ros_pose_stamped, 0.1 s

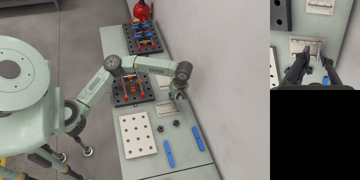R 793 60 82, -1 0 -100, 100 9 -1, 29. Base. Camera 462 -431 1006, 11 54 -84, 98 -20 0
pose: {position: {x: 0.7930, y: 0.0597, z: 0.0823}, orientation: {x: -0.674, y: -0.738, z: 0.005, w: 0.004}}
gripper: {position: 0.0290}
base: {forward: 0.0000, left: 0.0000, turn_left: 0.000}

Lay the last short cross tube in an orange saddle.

pose: {position: {x: 0.8066, y: 0.0466, z: 0.0663}, orientation: {x: -0.703, y: -0.711, z: 0.002, w: 0.000}}
